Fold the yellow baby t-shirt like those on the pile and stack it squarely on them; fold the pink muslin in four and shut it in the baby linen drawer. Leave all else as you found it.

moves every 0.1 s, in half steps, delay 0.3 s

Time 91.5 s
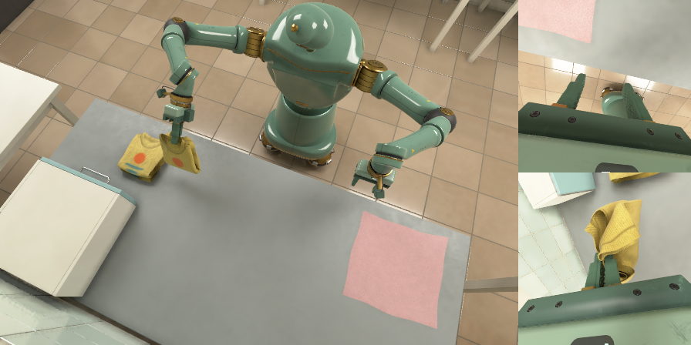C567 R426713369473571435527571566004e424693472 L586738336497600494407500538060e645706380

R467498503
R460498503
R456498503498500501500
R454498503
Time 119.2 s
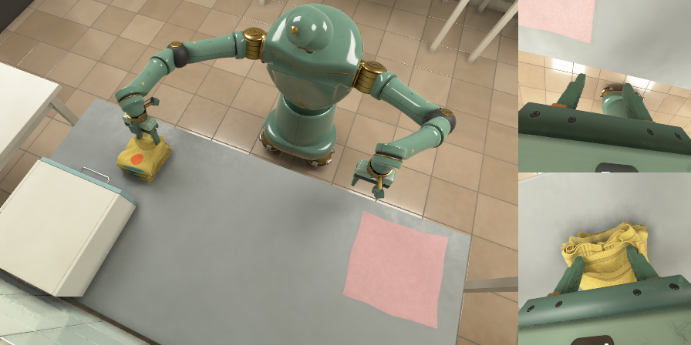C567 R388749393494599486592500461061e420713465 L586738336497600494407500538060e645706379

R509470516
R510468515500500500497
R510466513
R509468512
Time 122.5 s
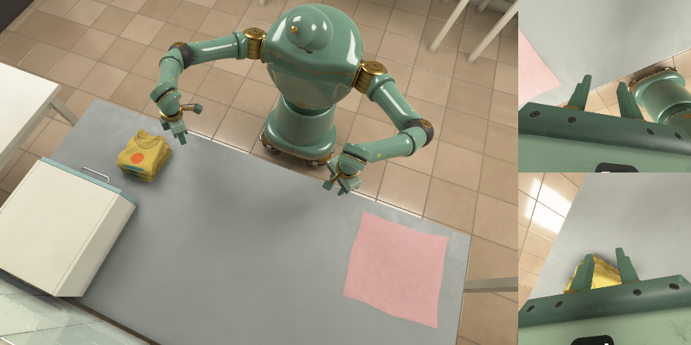C567 R427732383496599491539493408033e426705455 L561739337498600494456504590039e626708371

R561506474499532498496e522492470 L462498502499534498497
R561506474500532496500 L462500502499534498500
R559506474500530496500 L462500502497532499500
R555508476500530496500 L464500501497530499500
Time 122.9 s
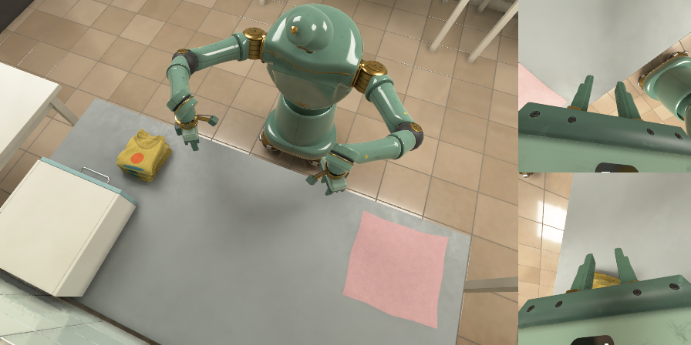C567 R440733377496600492515492401029e430706448 L552739337498600494481506598033e618709368

R553508477499528498500 L466500501499530498495
R551506477499526498500 L468498502499530498500
R549508478499526496496 L468498502498528501500
R546508480499524496500 L471498503498524501500
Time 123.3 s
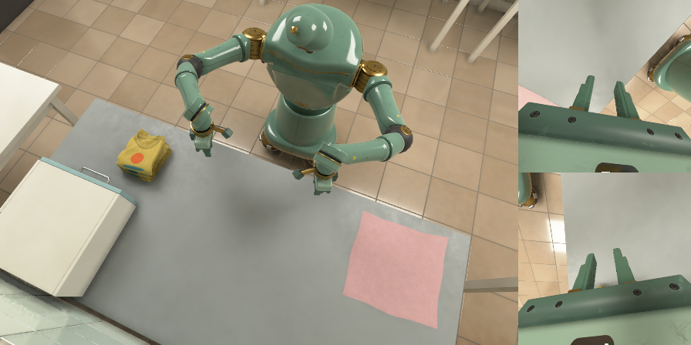C567 R452735371497600493492493401029e436706441 L545739337498600494505506600028e610710367

R545506482501520497500e525500477 L473500502499522498497
R539506484501518497500e524496480 L477500503499520498500
R535504486499518498500 L479500502499518498500
R530504488499516498500 L484498502498516501500
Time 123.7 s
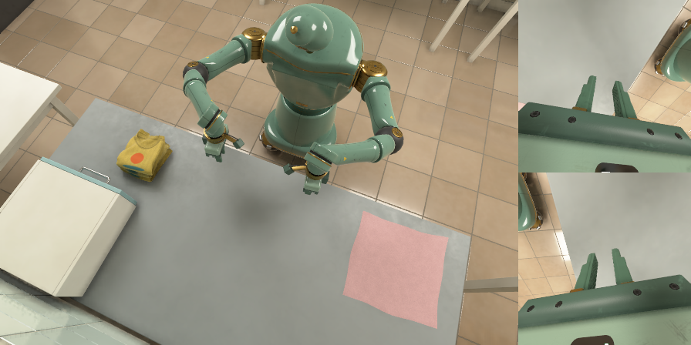C567 R462737366497600493474493404025e441708434 L538739337497600494525507597025e603712367

R524504490499512498503 L486498501498514501500
R513502495 L492498501
R504498500500502500496 L496498501500502500503
hold
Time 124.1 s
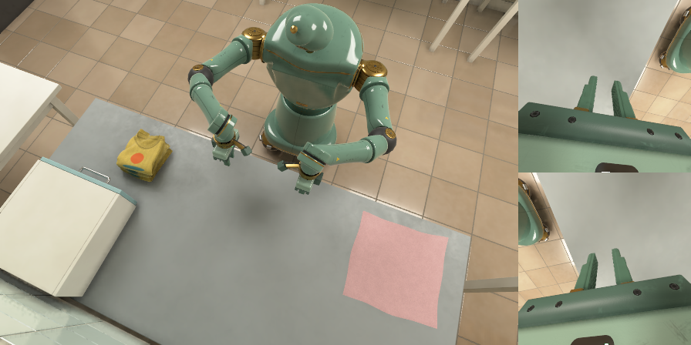C567 R469738363498600494462493408025e446708430 L534740337497600494537507592025e598712367

L501498502500500500496
hold
hold
hold
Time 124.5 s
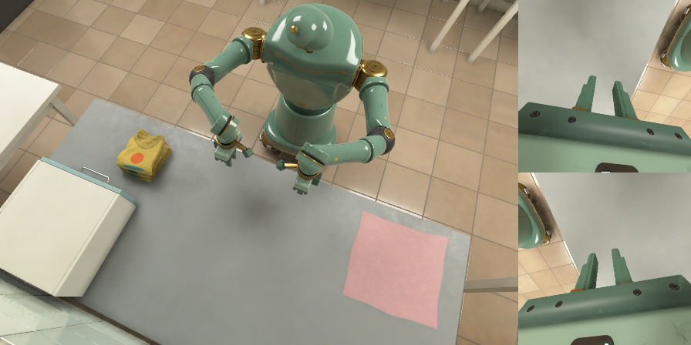C567 R470738363498600494460493408024e447708429 L533739337497600494539507592028e597713367

hold
L503498501
hold
hold
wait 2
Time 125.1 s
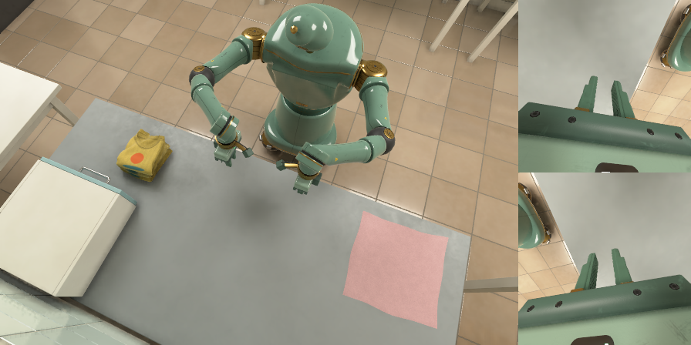C567 R470738363498600494460493408024e447708429 L533739337497600494539507592024e597713367

B501502500
B501505500
B502507500
R503498501 B504509500
B505511500
B505514500
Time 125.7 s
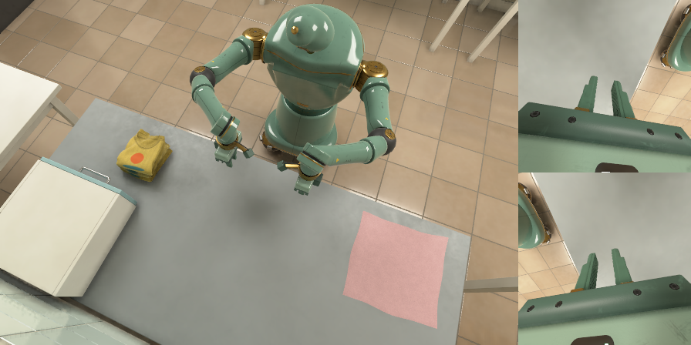C567 R471738362498600494460493408024e448708429 L534740336497600494539507592024e598713366

B506516500
B507519500
B507521500
B508523500
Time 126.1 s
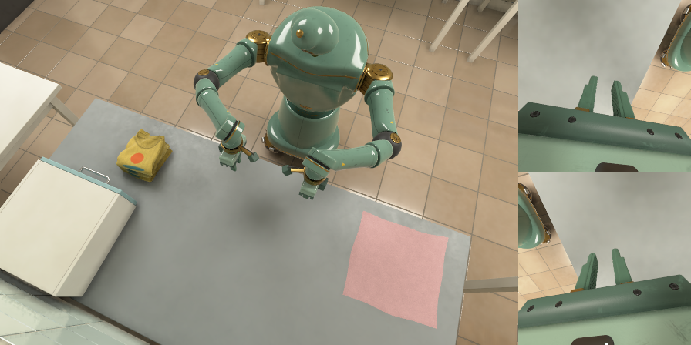C567 R475738358498600494460493408024e452708425 L538739333497600494539507592024e601713363

B509524500
B510526500
B510528500
B511529500
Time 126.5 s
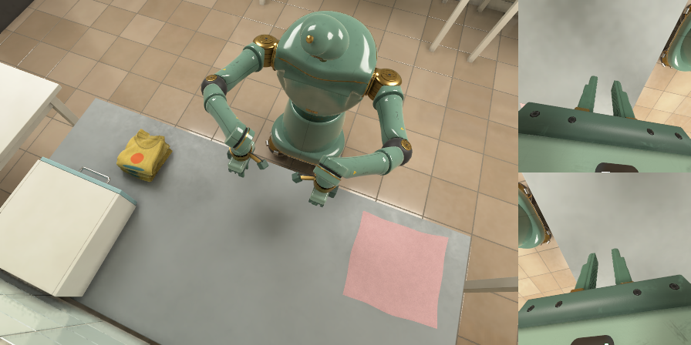C567 R483738351498600494461493408024e459708419 L545739326497600494539507592024e608713357

R501498502 B512531500
B512533500
B512534499
B513535500
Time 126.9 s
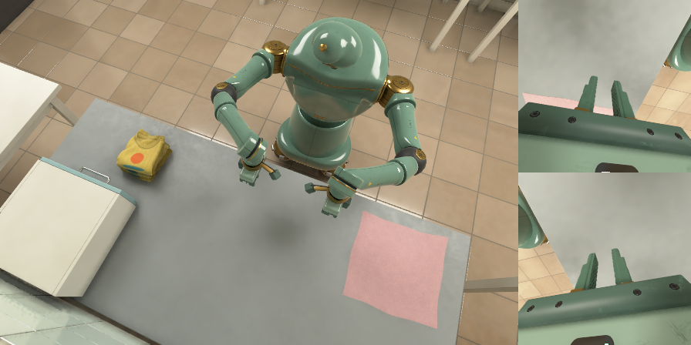C567 R492738343498600494461493408024e468708410 L555739317497600494539507592024e617713348

B513536500
B514537500
B514537500
B514538500
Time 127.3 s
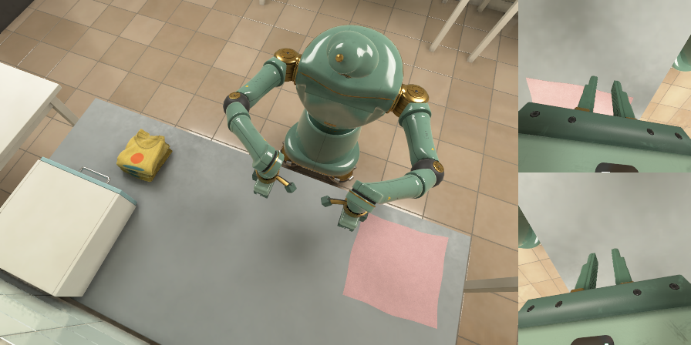C567 R503738332498600494460493408024e479708400 L566739307497600494539507592024e629713338

B514539500
B514539500
B514539500
B515538499
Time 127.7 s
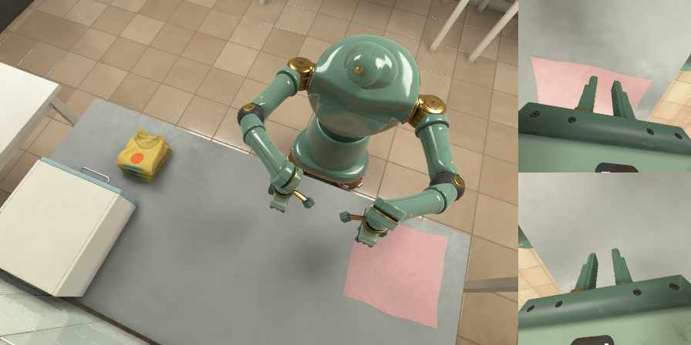C567 R516738320498600494460493408024e492708388 L579739295497600494539507592024e641713326

B515538499
B514538500
B513538500
B513537500
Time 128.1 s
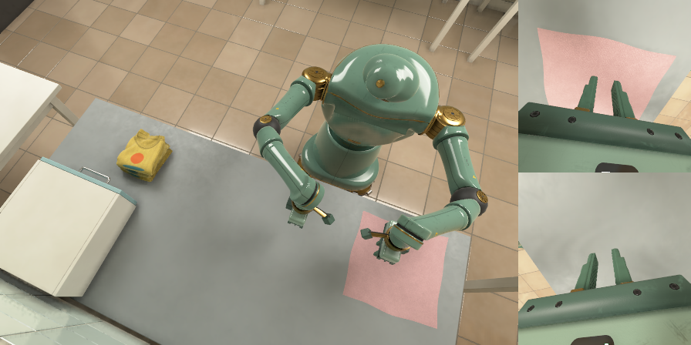C567 R529738308498600494460493408024e504708377 L591739283497600494540507592024e654713314

B513536500
B513535500
B513534500
B513533500
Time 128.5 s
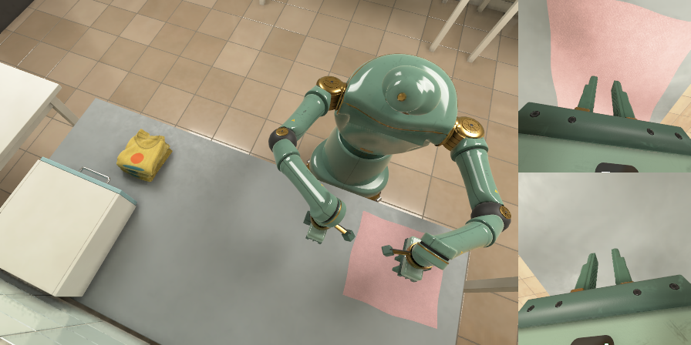C567 R541738297498600494460493408024e517708365 L604739271497600494540507592024e666713302

B512531500
B511530500
B510528500
B510527500
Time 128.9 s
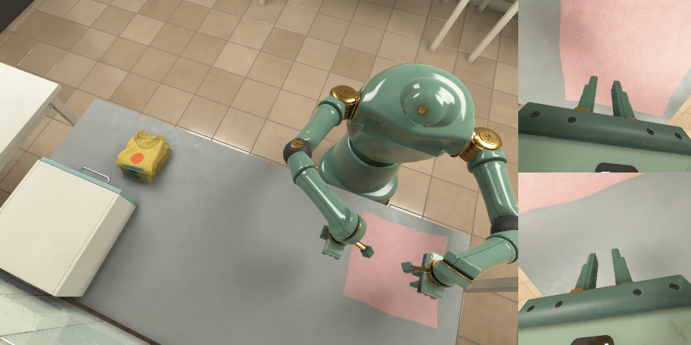C567 R552738286498600494460493408024e528708354 L615739261497600494540507592024e678713291

B509525500
B508523500
B508521500
B507519500
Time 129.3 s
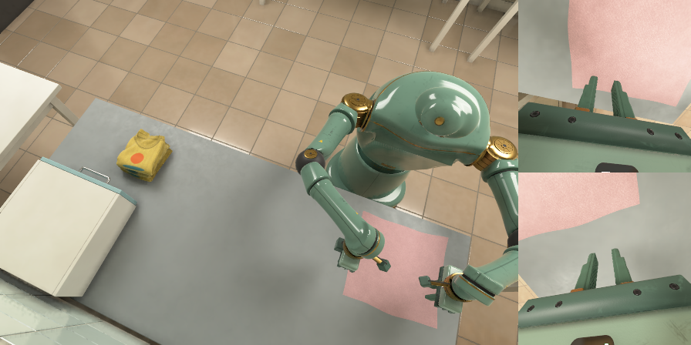C567 R563738277498600494460493408024e540708343 L625739251497600494540507592024e689713281

B506516500
B505514500
B504512500
B504510500
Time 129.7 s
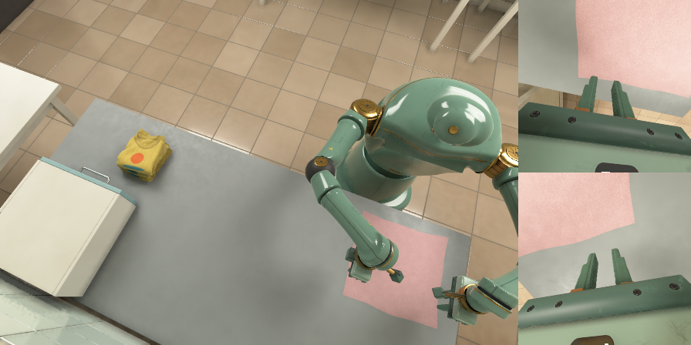C567 R568738271498600494460494408024e545708339 L631740246497600494540507592024e694713276

B503508500
B502505500
hold
hold
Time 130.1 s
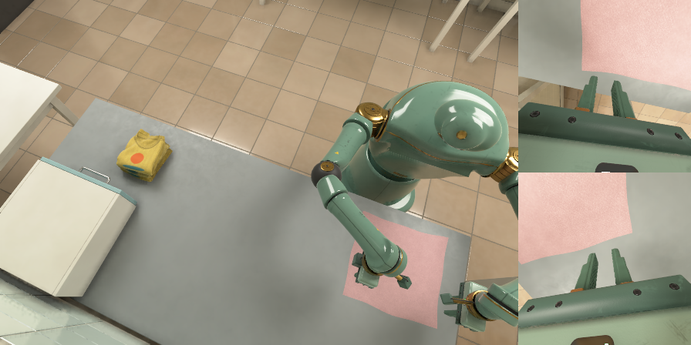C567 R572738268498600494460493408024e549708335 L635739242497600494540507592024e699713272

hold
R500502496 L499502498
R500506489 L495506493
R498510484502500499500 L492510490502500499500
